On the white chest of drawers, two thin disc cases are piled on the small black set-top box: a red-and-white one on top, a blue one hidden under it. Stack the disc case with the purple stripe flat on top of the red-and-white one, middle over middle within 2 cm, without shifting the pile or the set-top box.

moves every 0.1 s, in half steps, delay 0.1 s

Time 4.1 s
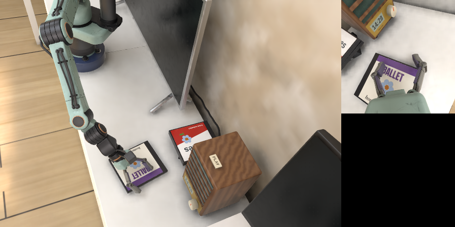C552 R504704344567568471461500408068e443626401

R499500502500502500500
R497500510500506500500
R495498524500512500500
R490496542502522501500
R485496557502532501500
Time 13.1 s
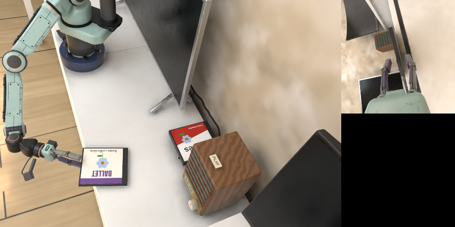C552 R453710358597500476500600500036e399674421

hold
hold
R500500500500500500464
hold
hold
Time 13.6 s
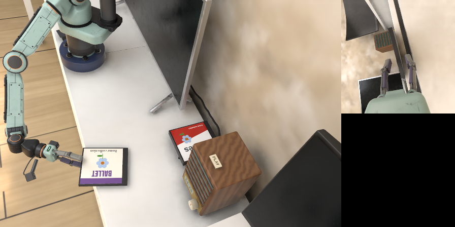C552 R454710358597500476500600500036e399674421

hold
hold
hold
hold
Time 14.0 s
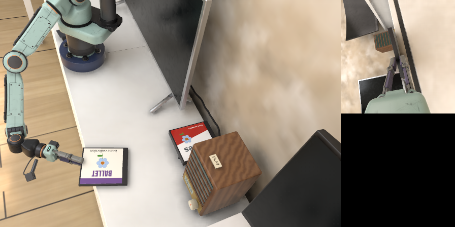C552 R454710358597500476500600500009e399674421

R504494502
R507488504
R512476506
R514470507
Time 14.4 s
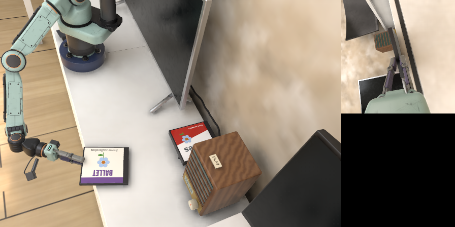C552 R455709358597500476500600500009e399672421

R514470507
R511478505
R507488504
hold
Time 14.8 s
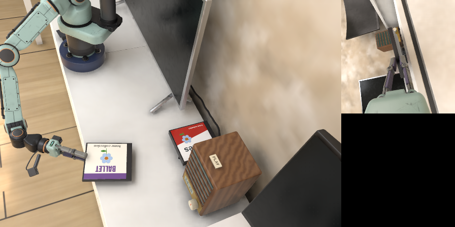C552 R457705359597500476500600500009e395666419

hold
hold
R512490504500496500500
R528478507500494500500
R556464513498488499500
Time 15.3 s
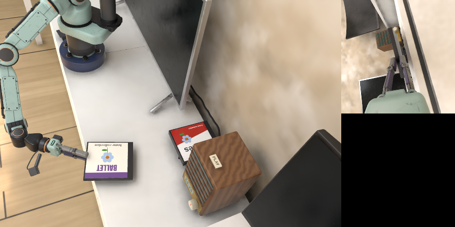C552 R458703360597500477500600500009e395665419

R580456518499484497500
R602456525499480497500
R615464529498480499500
R621474530498482499500
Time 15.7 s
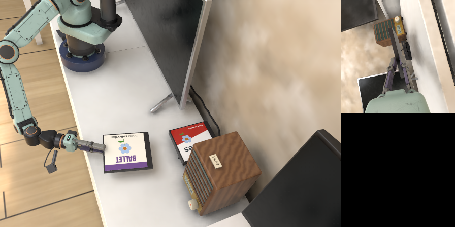C552 R473696363599499487501600500009e398658414

R626482530498482499500
R626492530498482499500
R626500530500482500500
R620508529500484500500
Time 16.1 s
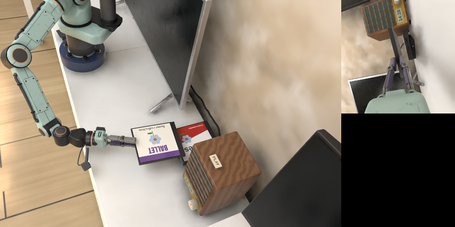C552 R495694368600499498501600498009e409655407

R610512527501486498500
R592516522498490499500
R572518516
R550518512
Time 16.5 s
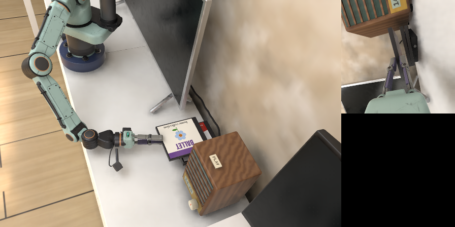C552 R514696373600499506501600498009e423659404

R534516508
R520512505
R512508504
hold
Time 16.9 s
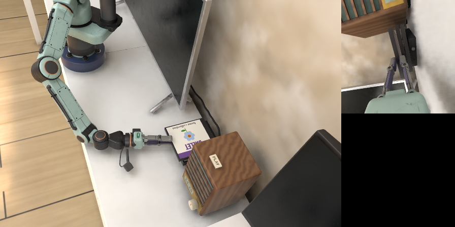C552 R520698374600499507501600498009e429662404

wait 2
R500502500
R500502500501500498505
R500504500
R500502500502500501515
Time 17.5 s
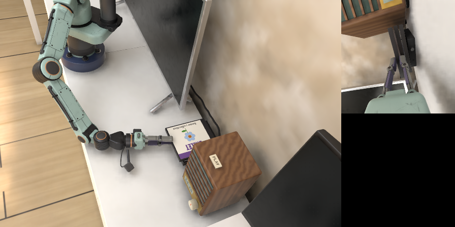C552 R520699374600499506501600498009e430662404

R500502500502500501510
hold
hold
hold
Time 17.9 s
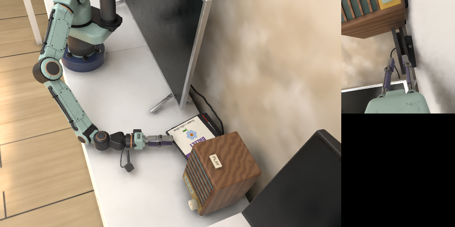C552 R520699374600499506501600499019e430663404

hold
hold
R500504500499500502500
R499508502500500504500
R499514502499500506500
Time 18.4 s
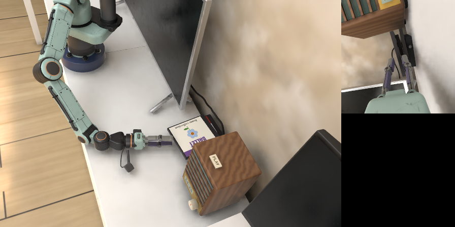C552 R520700374600499506501600499019e430663404

R500516504501500507500
R506512505
R511506505
R513502505
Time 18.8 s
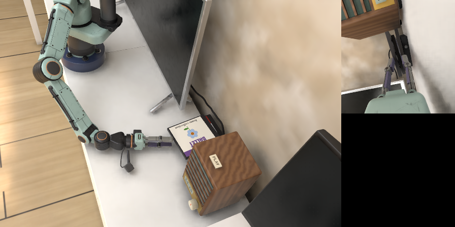C552 R521702375600503506497600499019e430662404

R513500505
R511500505
R509500505
R502500501
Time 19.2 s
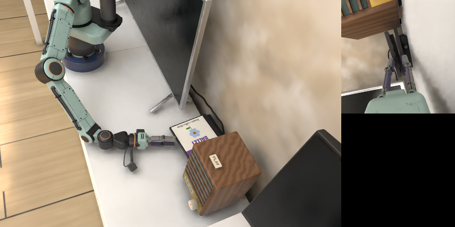C552 R523702376600503506497600499019e431662404

R497500501500500500521
R494500499
hold
hold
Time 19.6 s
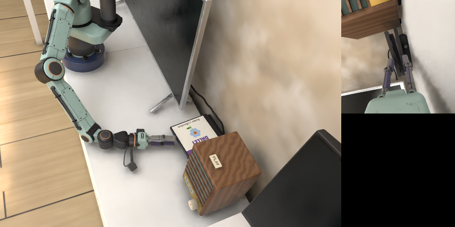C552 R523702376600503506497600499028e431662404

hold
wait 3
R504500502
R509500505
R517500506
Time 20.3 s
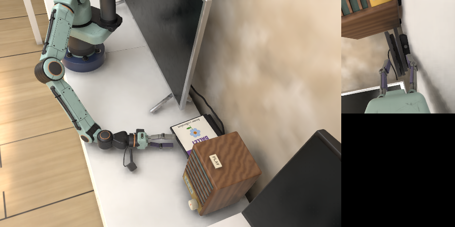C552 R523702376600503506497600499040e431662404

R525500508498500499500
R529500510
R529500510
R523500507
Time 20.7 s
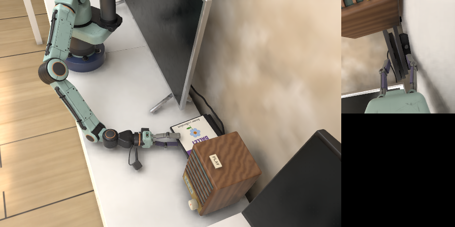C552 R527702378600502507498600498040e434663404

R518500505500500500494
R510500503
R504498502498500499490
hold
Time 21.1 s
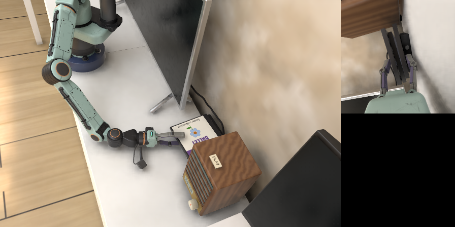C552 R530702378600502507498600498035e436663404

hold
R500498500
R500498500501500498487
hold
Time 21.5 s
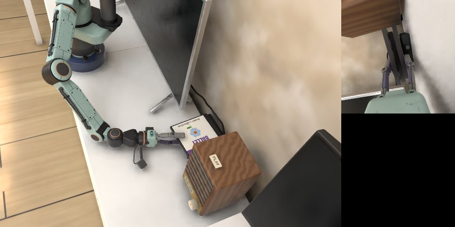C552 R530702379600502506498600498030e436663404

hold
hold
hold
hold
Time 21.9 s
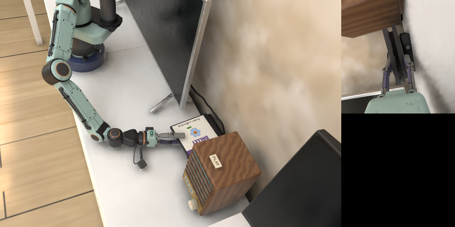C552 R530702379600502506499600498029e436663404

hold
hold
hold
hold
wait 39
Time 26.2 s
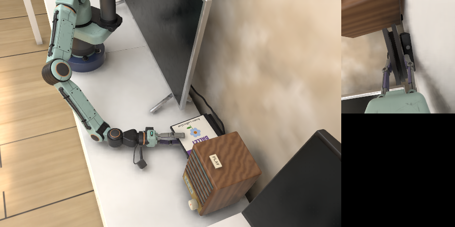C552 R530702379600501506499600498029e436663404

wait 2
R498500499
R495500497500502500500
R492500494
R489500490500504500500
R488500489500506500500
R486500488500508500500
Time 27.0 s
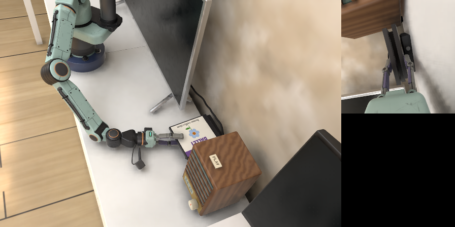C552 R529702377600501505499600498029e435663404

R486500488
R488500487499506502500
R489500490499506502500
R493500492
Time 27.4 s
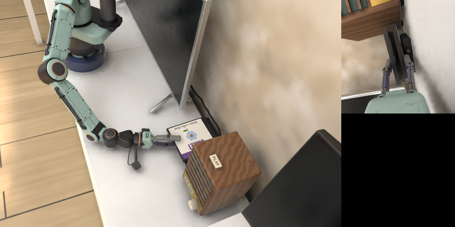C552 R526702376600501501499600498029e433663404

hold
hold
hold
hold
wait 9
